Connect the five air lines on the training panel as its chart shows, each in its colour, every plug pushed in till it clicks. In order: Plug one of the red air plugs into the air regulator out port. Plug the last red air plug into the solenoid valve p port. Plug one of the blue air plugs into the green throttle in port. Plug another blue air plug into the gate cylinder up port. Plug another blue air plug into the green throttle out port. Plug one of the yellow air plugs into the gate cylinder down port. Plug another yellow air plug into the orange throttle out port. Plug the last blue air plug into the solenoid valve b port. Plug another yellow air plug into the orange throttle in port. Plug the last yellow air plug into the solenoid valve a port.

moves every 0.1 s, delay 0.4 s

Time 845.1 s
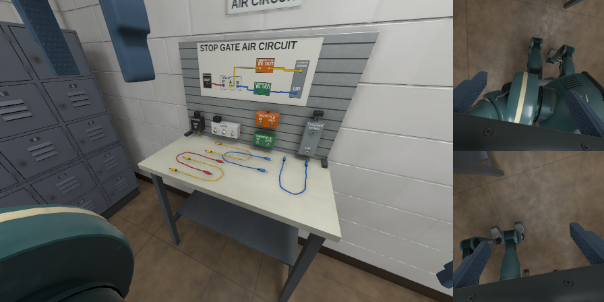C531 R615588276500600500588500452110e632544203 L471503292500600501588500453110e407484281 E528531

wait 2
L501500500499498498500
L503501500498496496500
L505502500497494493500
L506502500495491490500e491506496
L508501500493488487500e489508494
L510500500492486485500e487510496
L513499501490484483500e485513497
L514496503486481480500e484515497
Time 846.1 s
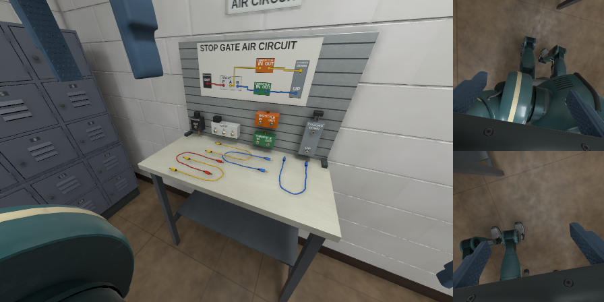C531 R615588276500600500588500452110e631544203 L473504291508600497591492459110e405486281 E528531

L515492504483479478500e483518497
L516487505480478476500e482520498
L516482508476477475500e482523499
L515478512471476474500e482525500
L512473516466476473500e482527502
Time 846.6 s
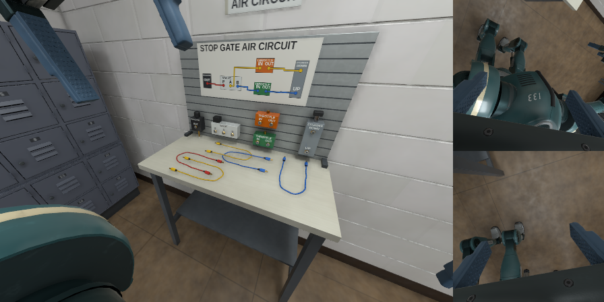C531 R615588276500600500588500452110e631544203 L479503292541590485590457492110e398492278 E528531

L508469521462478473500e483529504
L504467527458480472500e485531506
L500466534453481472500
L496468541449484473500
L493474548446488474500
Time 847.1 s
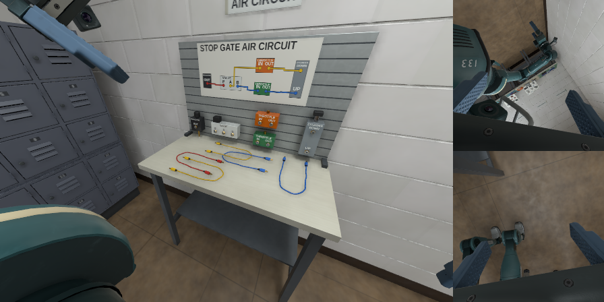C531 R615588276500600500588500452110e632544203 L487491298584547474553436556110e388504278 E528531

L491481555443491474500e494532516
L490490561440493475500e496532517
L490501565439495476500e499529517
L491513567439497477500e501524516
L492524567440497478500e502521515
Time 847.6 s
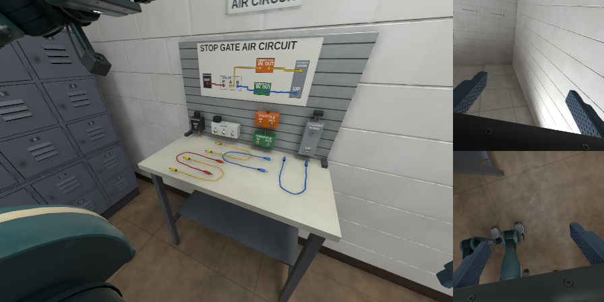C531 R615588276500600500588500452110e632544203 L486475319598481489511501599110e382520283 E528531

L492535565441496480500e503518514
L493545561443495481500e504514513
L493552554445493482500e504511513
L493560547447492484500e504509511
L494565537449491485500e503507511
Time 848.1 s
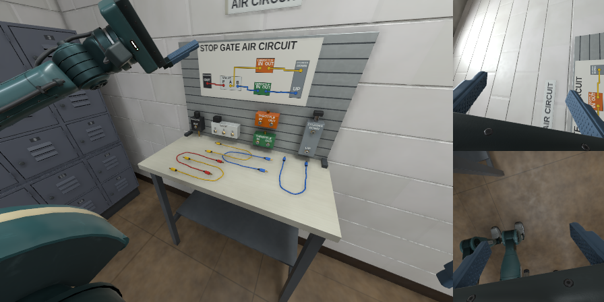C531 R615588276500600500588500452110e632543203 L482480354582456536526586544110e382535292 E528531

L494569528452489487500e504505510
L495568518455488489500e504504510
L496567509458487491500e505504510
L496564501461487494500
L494560495465487496500
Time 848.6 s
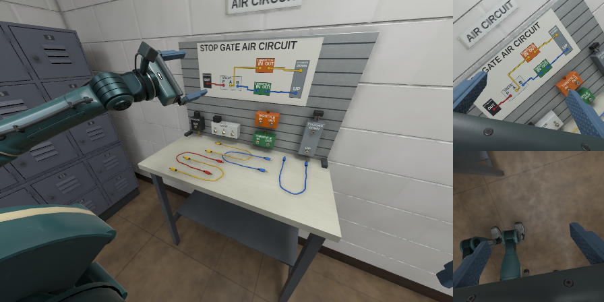C531 R615588276500600500588500452110e632544203 L479511379566492574553575460110e384541298 E528531

L493554491469487497500
L493548488472487499500
L493541486475488500500
L492534485479489501500e504499506
L492528485483490502500e504499505
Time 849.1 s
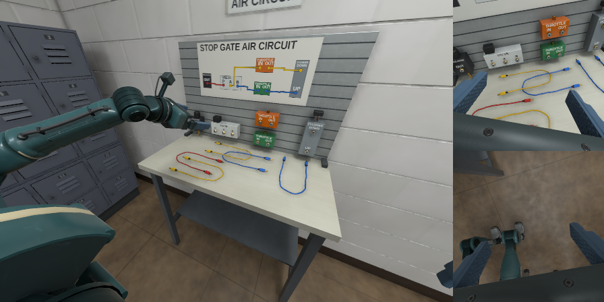C531 R615588276500600500588500452110e631543203 L477544382551541576573526437110e386542302 E528531

L493522487486492502500e504500505
L495517490489494502500e503502505
L496512493492495502500e503501504
L497507495495497501500e502500502
L499503497e501500501
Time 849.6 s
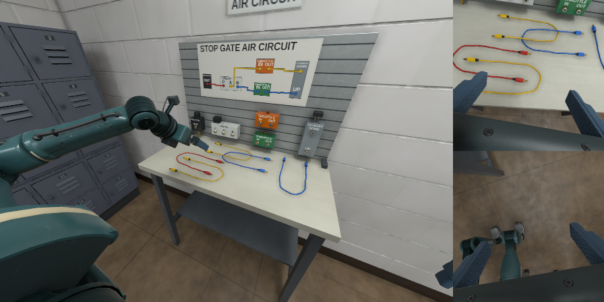C531 R615588276500600500588500452110e632544203 L473565375536570562585503448110e388543306 E528531

Le500499501
Le501500501
Le501498501
Le501498501
Le501498501
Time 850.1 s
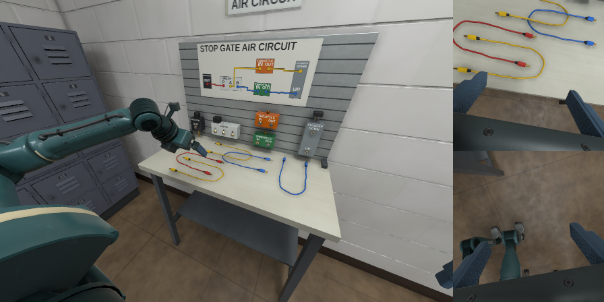C531 R615589276500600500588500452110e632544203 L471569372531577556588499453110e389544307 E528531

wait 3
B502503500
B506507501
B511512501
B515516502
B518520502
B520524502
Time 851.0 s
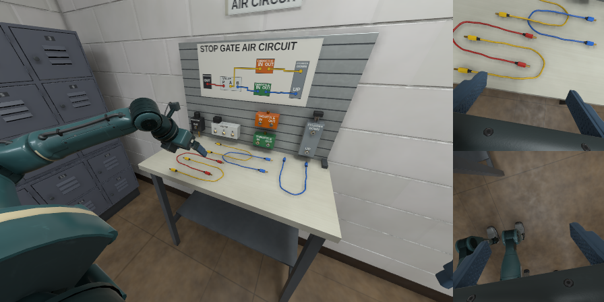C531 R615588276500600501588500452110e632544203 L471569372531576557588500453110e389544307 E528531

B523527502
B526530503
B529533503
B531535503
B532536504
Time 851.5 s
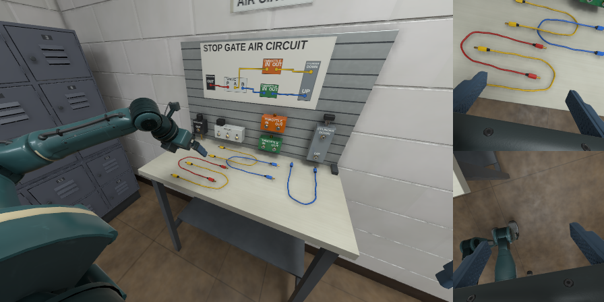C531 R615588276500600500588500452110e632544201 L471569372531576557588500453110e390544305 E528531

B533537504
B534538504
B534539503
B533538504
B532537504
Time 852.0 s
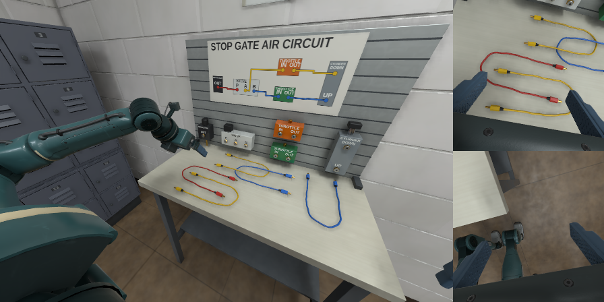C531 R615588276500600500588500452110e632544200 L472569372531577557588500453110e390544305 E528531

B531535504
B530534503
B527531503
B525528502
B522525502
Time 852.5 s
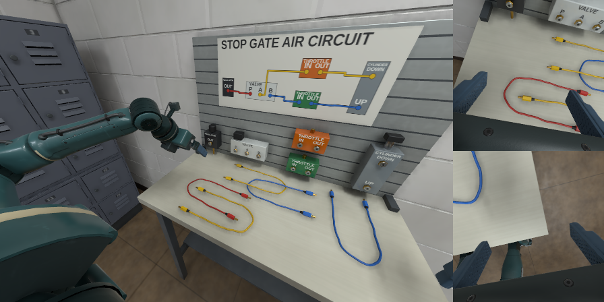C531 R615588276500600500588500452110e632544200 L472569372531577557588500453110e390544305 E528531

B519522502
B515518502
B512513501
B508509501
hold
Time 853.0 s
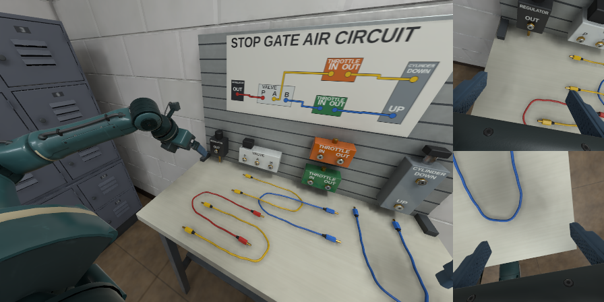C531 R615588276500600500588500452110e632544201 L472569372531577556588500453110e390544305 E528531

hold
hold
hold
hold
hold
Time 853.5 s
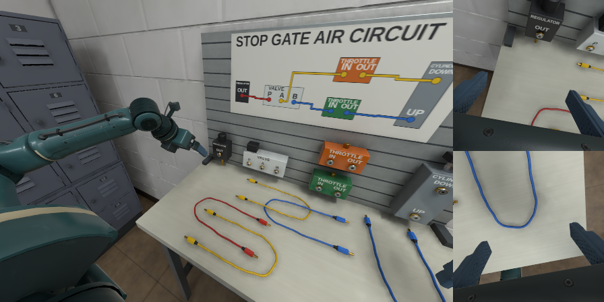C531 R615588276500600500588500452110e632544202 L472569372531577556588499453110e389544307 E528531

hold
E497501
E479510
E450524
E420539
E405546
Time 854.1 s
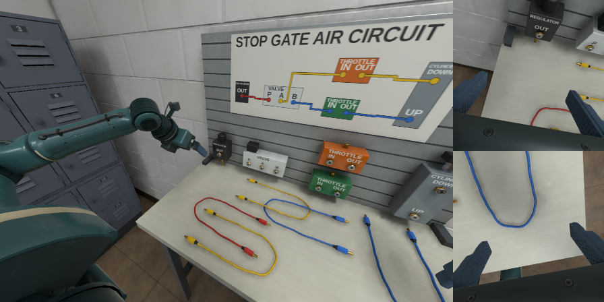C531 R615588276500600500588500452110e632544203 L471569372531576557588500453110e389544307 E528531

E411543
E438530
hold
hold
hold
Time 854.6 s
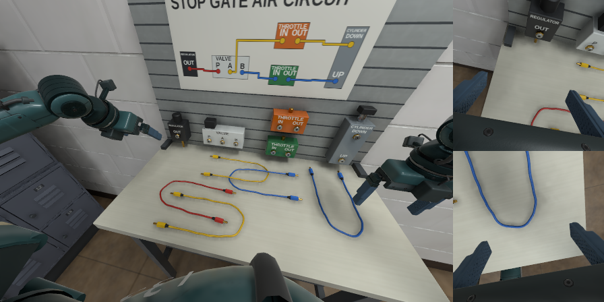C540 R595586311500600500598500483110e634541247 L428566356511577563599500483110e371541268 E509540

hold
hold
hold
L509504495500504500460
L519508491500508500460
L525510488501512500460
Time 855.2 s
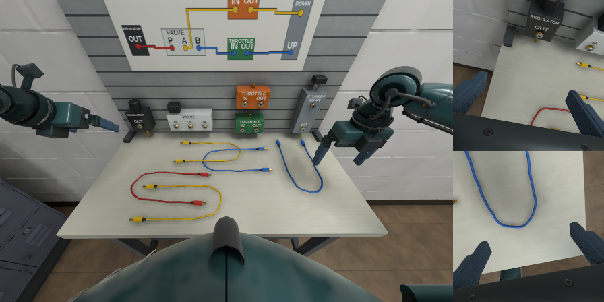C545 R581584326500600500600500499110e630539269 L409565344501577564600500499110e367540247 E500545

L527511487501516499460
L527512486501518499460
L525511487501518499460
L524510488500518499461
L523509488500518500500
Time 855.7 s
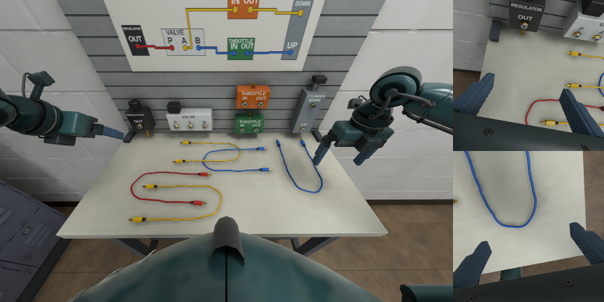C545 R581584326500600500600500499110e630539269 L417568340509576564599500486087e367540246 E500545

L522509489501518500500
L522509489501518499500
L521509489500518499500
L521509489500518499500
L520508490500518499500
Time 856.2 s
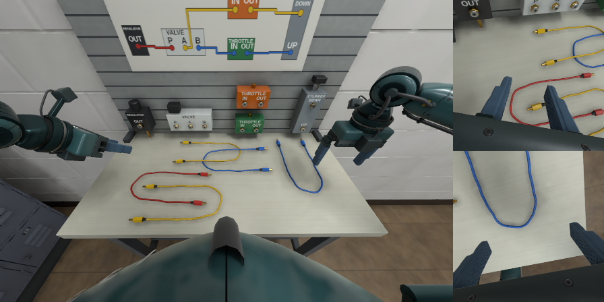C545 R581584326500600500600500499110e630539269 L429573333528575560590500457047e366539242 E500545

L520508490501518499500
L520508490501518498500
L520509490500518498500
L520509490500518499500
L520508489500518499500
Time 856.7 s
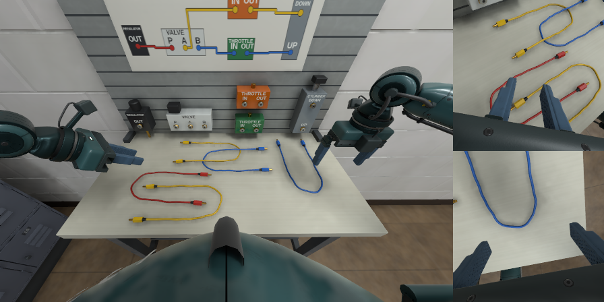C545 R581584326500600500600500499110e630539269 L441578327549574546569500428035e366539243 E500545

L521508489500518499500
L522509489500518499500
L523510489500518499500
L523510488500517499500
L524511487500517499500
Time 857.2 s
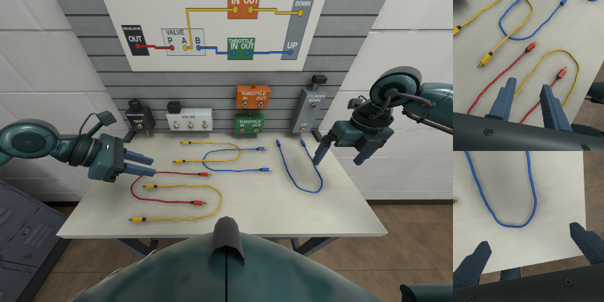C545 R581584326500600500600500499110e630539269 L452583321563572528541500409035e367542249 E500545

L525513487500517499500e508510524
L525514488500516499500
L524515490500513499500
L519517492500509499500
L513516495500505500500
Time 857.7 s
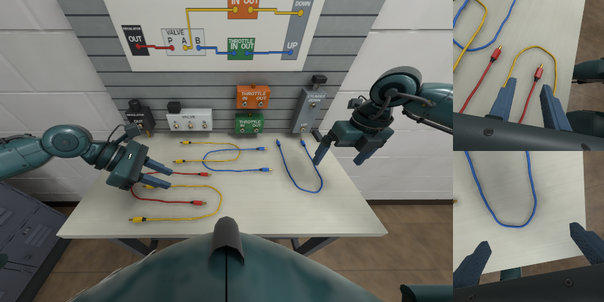C545 R581584326500600500600500499110e630539269 L465589315570571507510500400035e370549259 E500545

L506510498
hold
L500500500
hold
L501501500
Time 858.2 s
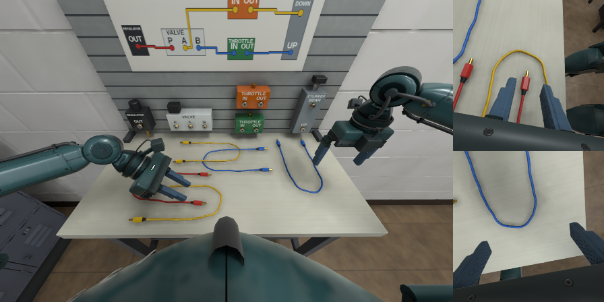C545 R581584326500600500600500499110e630539269 L475597310570571494492500400035e374555270 E500545

L503507500
L506514499
L508519499
L509521499
L509521500
L509519500
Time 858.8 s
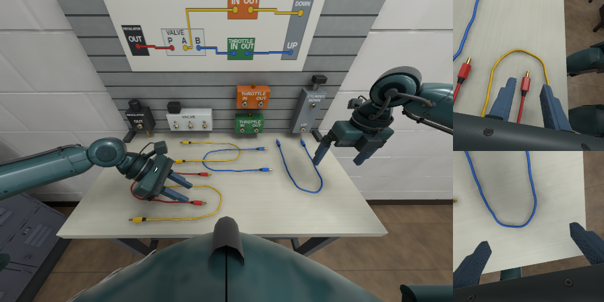C545 R581584326500600500600500499110e630539269 L476599311570571494492500400035e375556270 E500545

L507515499
L505511499
hold
L501502500
L501501500500500500466
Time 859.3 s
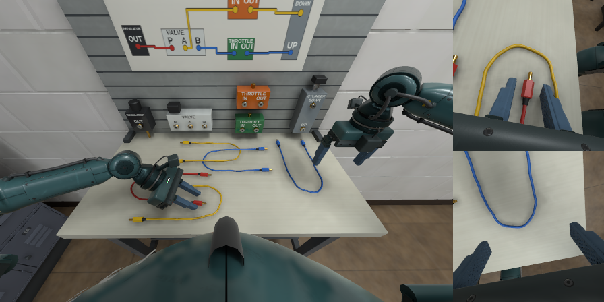C545 R581584326500600500600500499110e630539269 L481610310570571494492499400035e378561273 E500545

hold
hold
hold
L500501498
hold
hold
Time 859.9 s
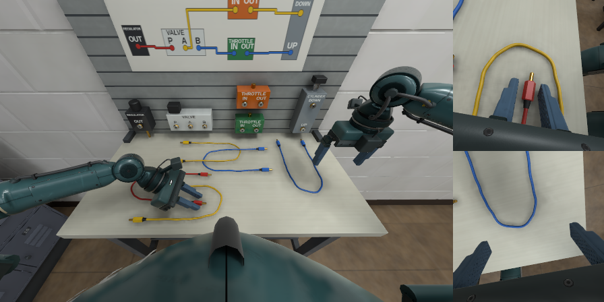C545 R581584326500600500600500499110e630539269 L482611311571571495492500400029e379563274 E500545

hold
L499489500500499500500
L497476502500497500500
L488467510500492500500
L478469517500486500500
L471478521500482500500
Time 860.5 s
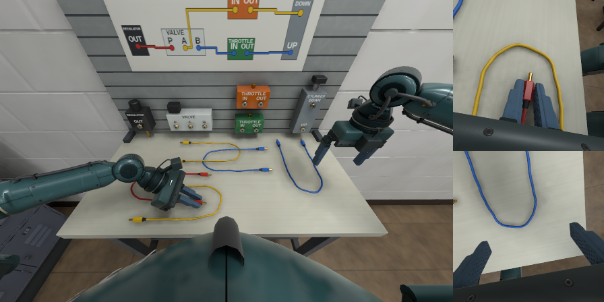C545 R581584326500600500600500499110e630539269 L482611310571571495492500400015e379563274 E500545

L470487522500481501500
L471494522500481501500
L472497521501481500500
L473498519500481500500
L474497518500481501500
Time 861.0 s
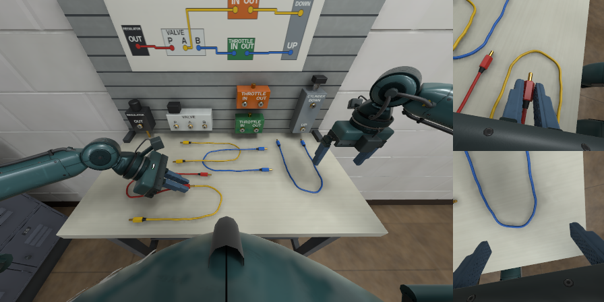C545 R581584326500600500600500499110e630539269 L472597317570571510515500401015e373555268 E500545

L475497518500481501500
L475497518501481501500
L475498517500480501500
L476498517500480501500
L476498517500481501500
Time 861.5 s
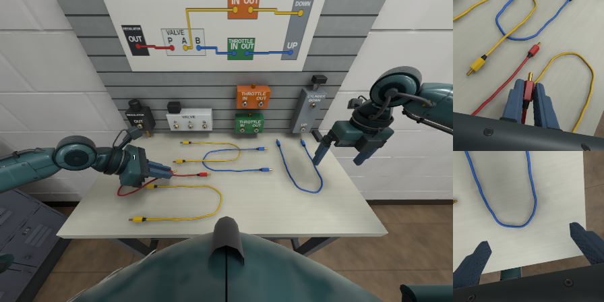C545 R581584326500600500600500499110e630539269 L458595327563571531545500411015e369549258 E500545

L476497517501481500500
L475497518501481500500
L475497518500481501500
L474497518500481501500
L473497519500480501500
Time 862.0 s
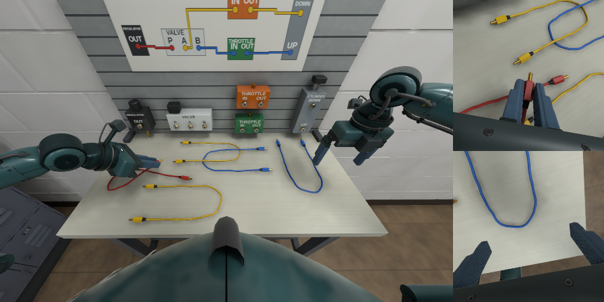C545 R581584326500600500600500499110e630539269 L444594337546572553576500435015e368547253 E500545

L472498519500480500500
L472498521500481500500e502501509
L472499526500481501500e504502516
L473499531500482501500
L479503534500485500500
